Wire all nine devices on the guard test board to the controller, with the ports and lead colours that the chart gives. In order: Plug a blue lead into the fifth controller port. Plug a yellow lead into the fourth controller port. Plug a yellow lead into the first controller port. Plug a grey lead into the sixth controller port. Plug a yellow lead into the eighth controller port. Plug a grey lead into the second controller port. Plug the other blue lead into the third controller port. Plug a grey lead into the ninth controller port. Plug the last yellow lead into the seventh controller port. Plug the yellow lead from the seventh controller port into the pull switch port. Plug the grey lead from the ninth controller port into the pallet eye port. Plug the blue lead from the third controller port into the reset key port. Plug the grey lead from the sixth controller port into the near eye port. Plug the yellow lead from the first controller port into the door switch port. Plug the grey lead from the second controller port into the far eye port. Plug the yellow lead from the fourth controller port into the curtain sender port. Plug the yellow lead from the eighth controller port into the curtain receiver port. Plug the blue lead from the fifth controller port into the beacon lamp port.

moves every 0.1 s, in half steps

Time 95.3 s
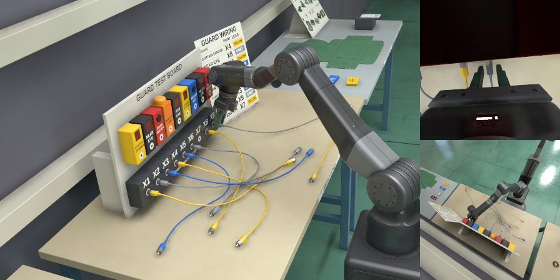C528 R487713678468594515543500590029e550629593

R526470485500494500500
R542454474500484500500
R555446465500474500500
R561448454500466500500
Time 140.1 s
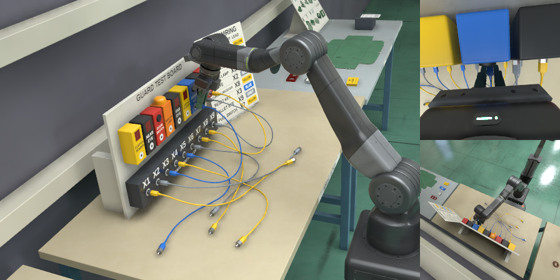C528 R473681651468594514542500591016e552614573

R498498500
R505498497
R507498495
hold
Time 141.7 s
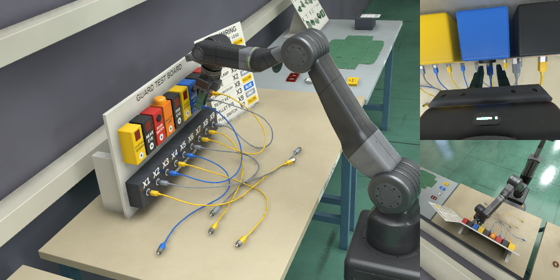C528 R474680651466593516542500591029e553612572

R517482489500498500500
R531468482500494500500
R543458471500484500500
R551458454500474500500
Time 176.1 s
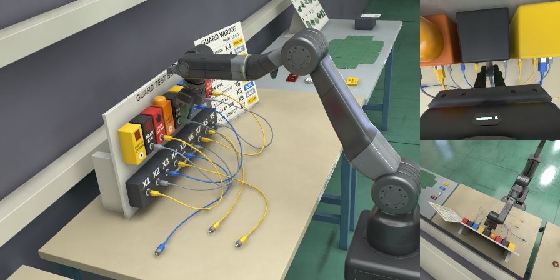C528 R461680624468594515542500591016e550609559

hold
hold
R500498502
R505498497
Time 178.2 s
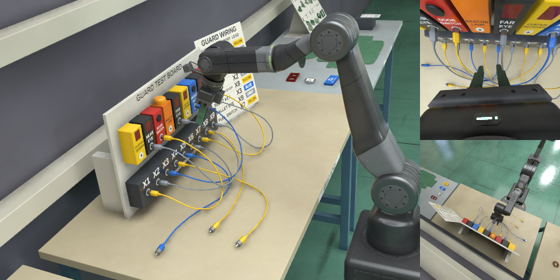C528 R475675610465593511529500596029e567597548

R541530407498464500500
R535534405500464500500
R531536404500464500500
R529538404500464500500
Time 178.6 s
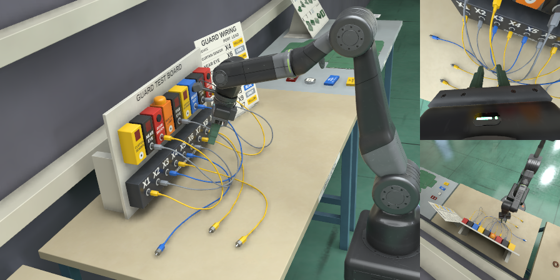C528 R483683586463593500499500600029e576593541

R527540404500464500500
R525540405498464500500
R525540405498466500500
R525542405500466500500
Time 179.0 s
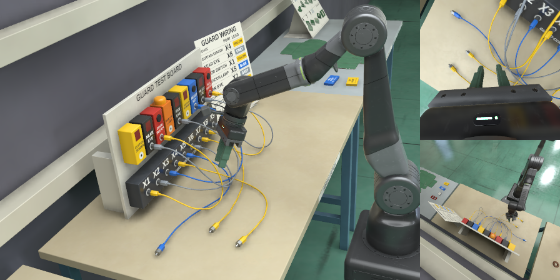C528 R489693565464593490473500596029e581591536

R525542405500464500500
R524542407498464500500
R524546409498464500500
R524548409500464500500
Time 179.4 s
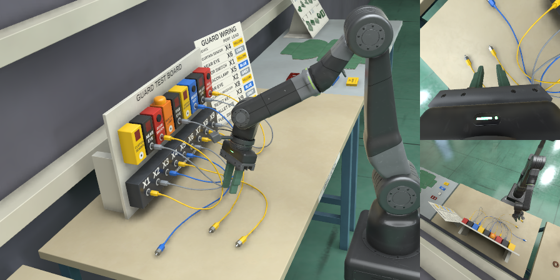C528 R494703545468593481447500585029e582591532

R524548411500464500500
R523550415498466500500
R520552429498470500500
R515554452498474500500
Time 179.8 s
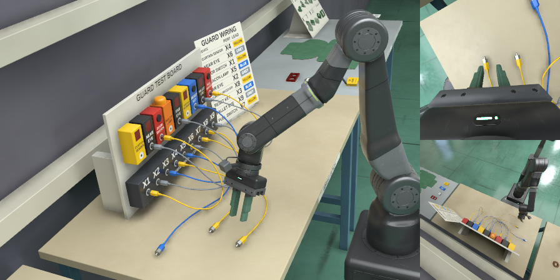C528 R498715528474593474428500570029e577592529

R509548475500482500500
R504536491500492500500
R502520498
R502510500
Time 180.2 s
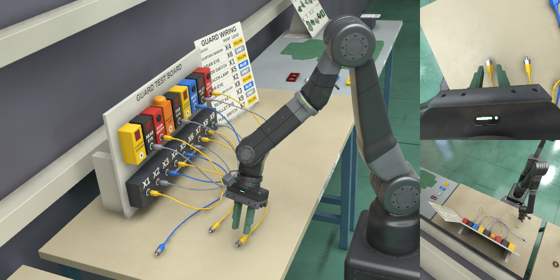C528 R499722526476593472424500565029e571594528

hold
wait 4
R502500502
hold
hold
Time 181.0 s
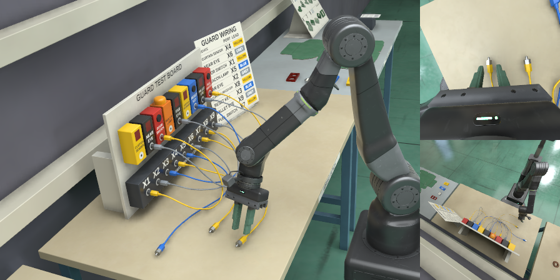C528 R499722526476593472424500565029e570594528

hold
R502510500500496500500
R502522500500494500500
R502528500500496500500
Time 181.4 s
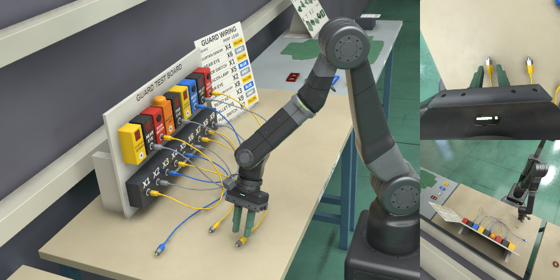C528 R499724526477593471423500564029e568595529

R502528500
R502524500
R502518500
hold
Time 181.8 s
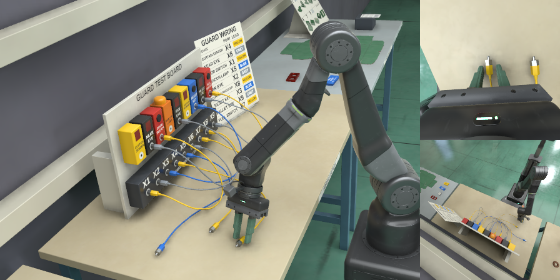C528 R499730526477593471422500563029e563597529

hold
R500498500500498502472
hold
R502500500500500500500
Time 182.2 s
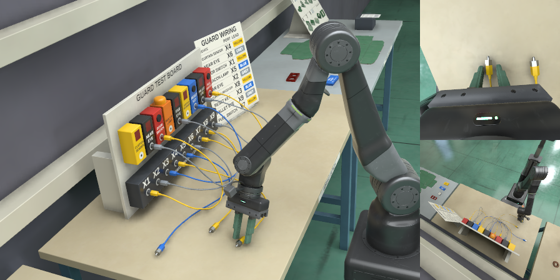C528 R499730526476593471422500562029e562597529

hold
hold
hold
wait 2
R500480500500502500500
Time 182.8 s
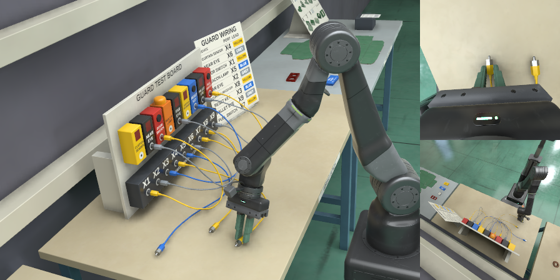C528 R499730526477593471422500562016e562597529

R500460502500506500500
R494444507500516500500
R487436514500526500500
R477430520500532500500
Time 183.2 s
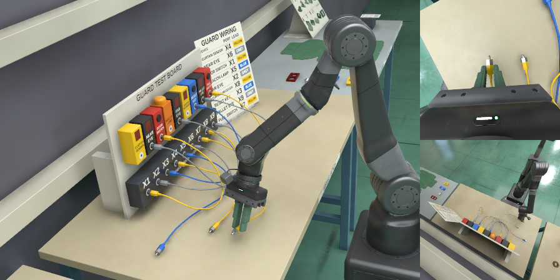C528 R498719527474593474430500571016e572594529

R470430526500534500500
R464432533500536500500
R457434536500536500500
R455438535500536500500
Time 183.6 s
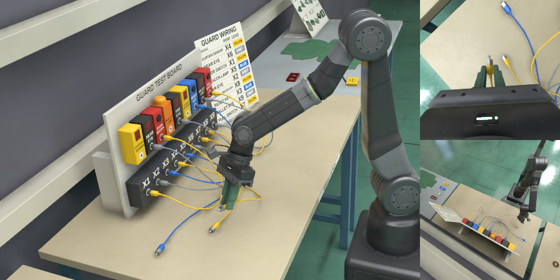C528 R490704534468593482451500587016e580592529

R455442537500536502500
R452446541500536502500
R448448542500536500500
R446450541502536500500
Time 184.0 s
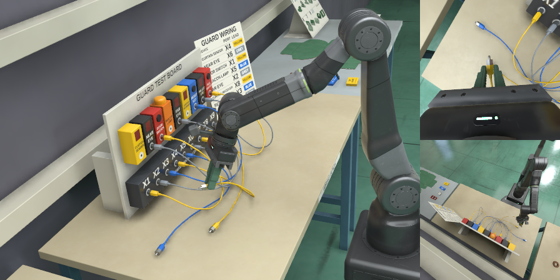C528 R479692543464593491477501597016e579592530

R446452541502536500500
R446454541500536500500
R444458543500536500500
R441462544502536502500
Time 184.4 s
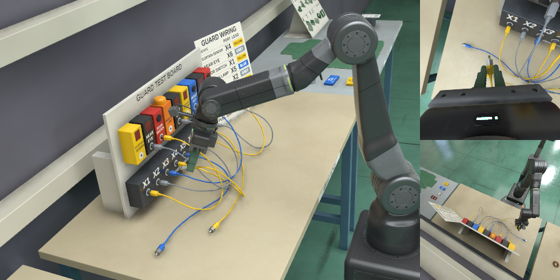C528 R466682552463593501505500600016e571594531

R441468546502536502500
R439478546500536500500
R437488546500536500500
R438502540502530502500
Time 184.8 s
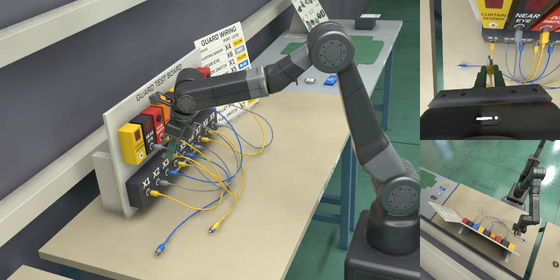C528 R452677562465593512532500595016e559599532

R448514532502522502500
R462516522500514500500
R477512513
R490506506
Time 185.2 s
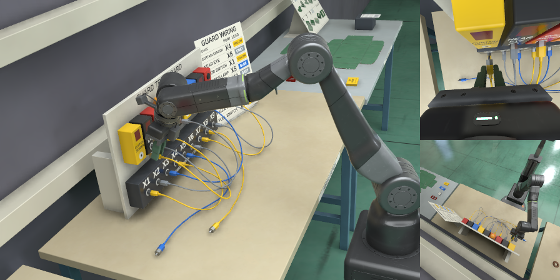C528 R443681567467593516543500590016e549605534

R498500502
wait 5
R504498501
hold
hold
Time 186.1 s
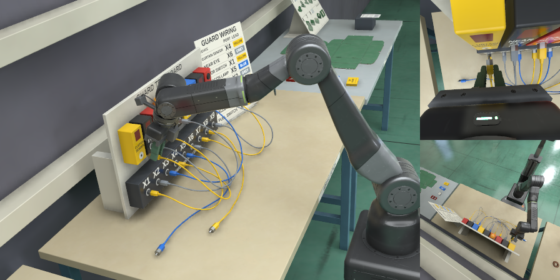C528 R442681568467593516543500590016e548605534

hold
R491498502498498500500
R483498504498498498500
R482500506
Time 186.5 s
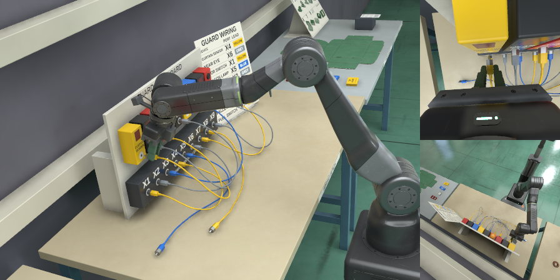C528 R439681568468593515542500591016e546606535

R484498507
R488498508500498500500
R488498508
R486500509
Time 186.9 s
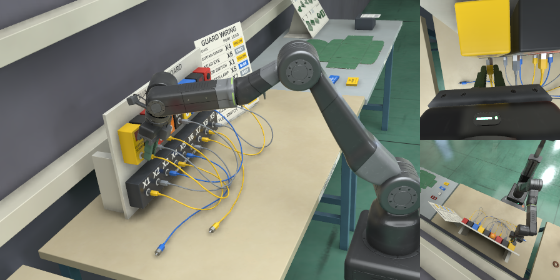C528 R437681569469594514541500591016e543609535

R483500511
R486500509
hold
hold
R500498502
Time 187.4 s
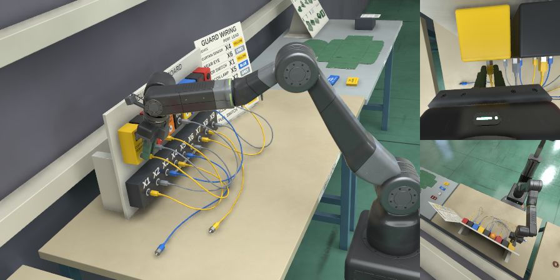C528 R436681570469594514541500591016e541610536

R507498497
hold
hold
hold
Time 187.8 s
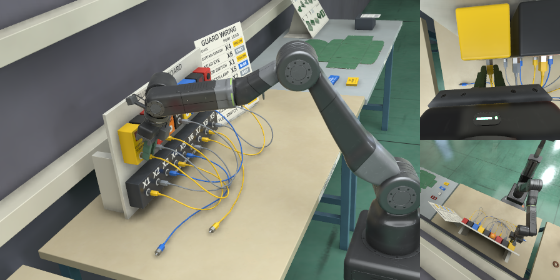C528 R436681570467593515541500591016e543609535

R506498499500500500513
hold
hold
hold
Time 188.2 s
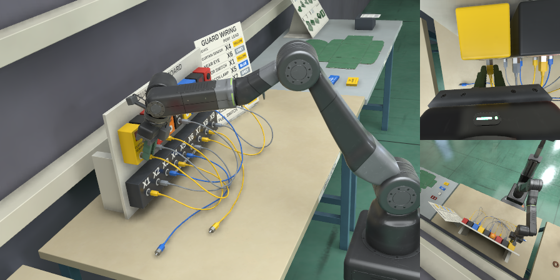C528 R436681570467593515541500591022e543609535

hold
hold
R509492496
R518480492
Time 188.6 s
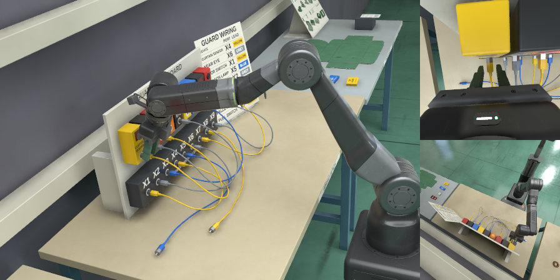C528 R437680569468593515541500591029e544608535

R534468485500492500500
R547464480500482500500
R561470474500474500500
R572482469500468500500
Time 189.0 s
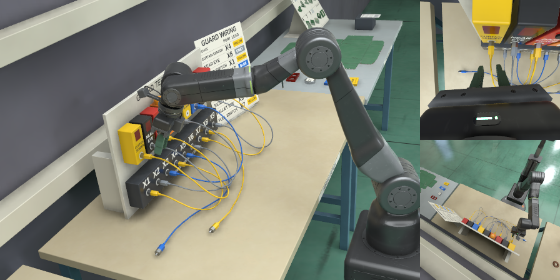C528 R448673564465593510527500596029e554602534

R577498468500464500503
R579512468500464500500
R575524467498466500500
R571532464498466500500
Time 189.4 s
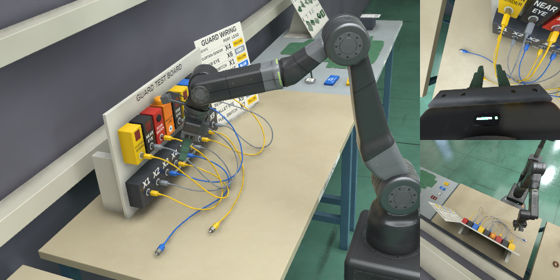C528 R465677557464593500500500600032e570595532

R567540465500464500500
R561548466500464500500
R552558466500466500500
R546566467500466500500
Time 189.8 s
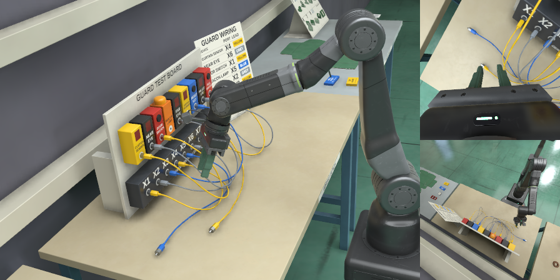C528 R477689549465593490473500596032e577592531

R539568470500466500500
R531572472500466500500
R516578481498464500503
R502582492498464500500
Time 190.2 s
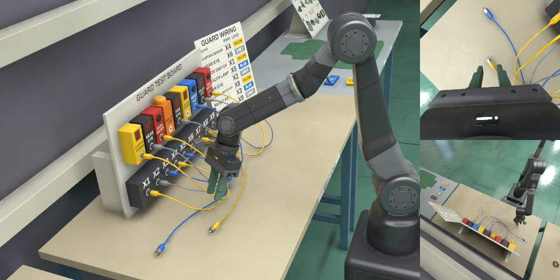C528 R482706544468593481448500586032e573594532

R494578499500468500500
R496568501500472500500
R498552502500480502500
R500536502500490502500
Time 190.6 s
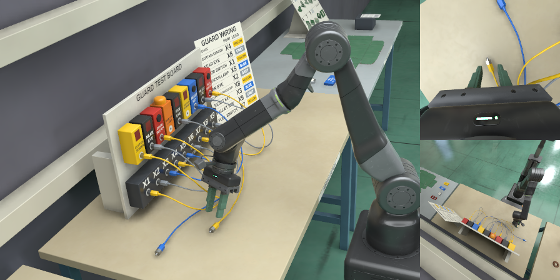C528 R481720544472593475434500575035e560599535

R502520500
R502508500
hold
hold
hold
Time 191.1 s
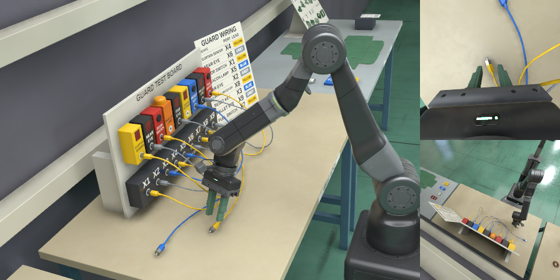C528 R481722544472593475433500574035e558600535

R502512498500502500500
R502522498
R502528498500502500500
R500526500500502500500
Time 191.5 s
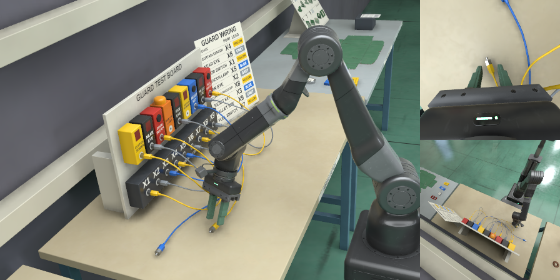C528 R481726544472593475434500575035e555601536

R500522500
R502518500
hold
hold
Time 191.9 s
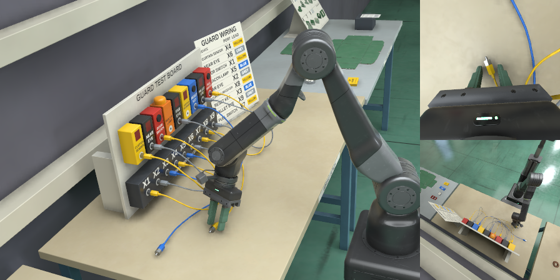C528 R481730544472593475434500576035e552603536

hold
R502498500500500500466
hold
hold
hold
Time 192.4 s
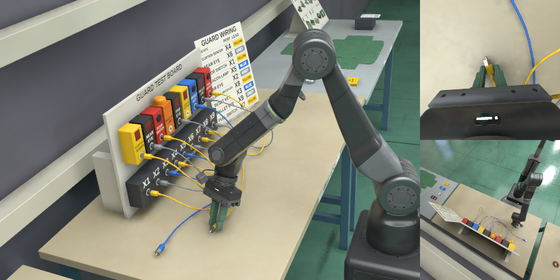C528 R481730544472593475434500576017e552603536

hold
hold
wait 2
R502482498500502500500
R504464499
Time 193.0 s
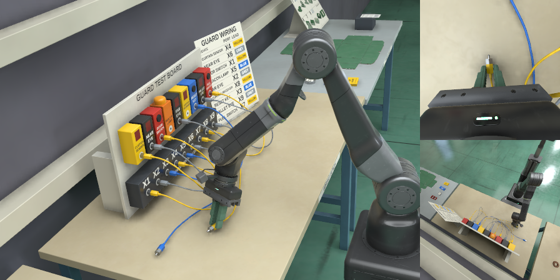C528 R481729544472593475435500576016e553602536

R518450500500508500500
R536446506500514500500
R561444513500520500500
R576446525500524500500
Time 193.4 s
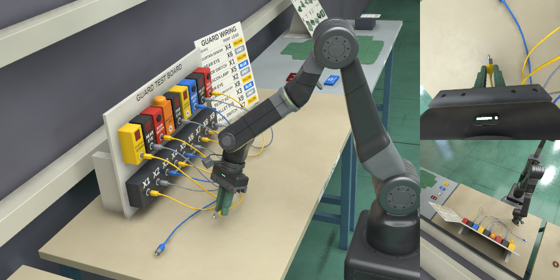C528 R488717545469593478443500582016e567596534

R579448542500526500500
R575452559500526498500
R564454573500528498500
R552456581500528500500
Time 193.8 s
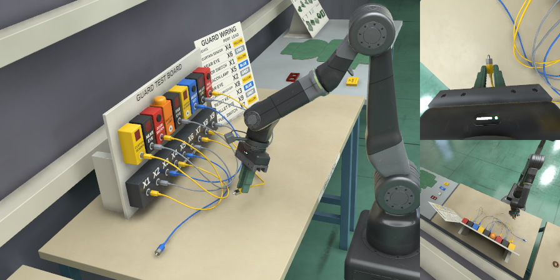C528 R504707557465593485461500592016e586590534

R542456589500526500500
R534456596502526498500
R523458599502528498500
R515460600500528498500
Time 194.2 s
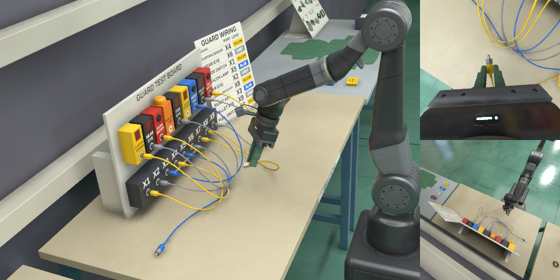C528 R512697578463593492480500598016e594589535

R506460602500526500500
R498460604502526500500
R484460601502528498500
R471462596500528498500
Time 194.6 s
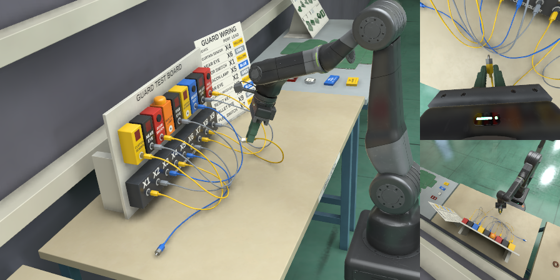C528 R511688600463593500501500600016e590590540

R456464591500528500500
R444466586502528502500
R434470578502526500500
R425472570502526500500
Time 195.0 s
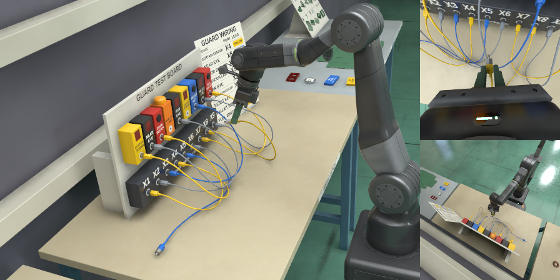C528 R500681619464593507521500598016e579594549

R419478562502526500500
R418484556502526502500
R424496547502522502500
R435506535500516500500
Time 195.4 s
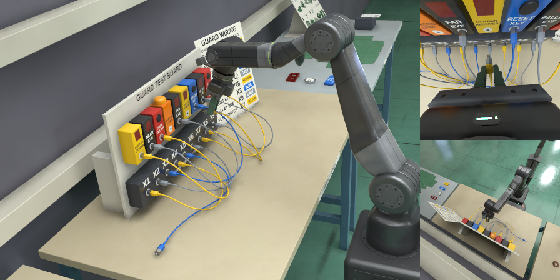C528 R484678631466593514538500593016e564601558

R454512523
R475510513
R491504504502500502500
R498502500
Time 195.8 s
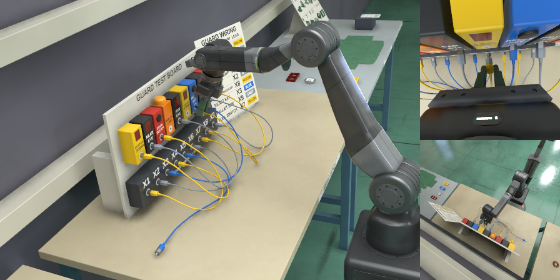C528 R475680635467593516542500591016e558605562

hold
hold
R500498498
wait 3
R500498498
hold
hold
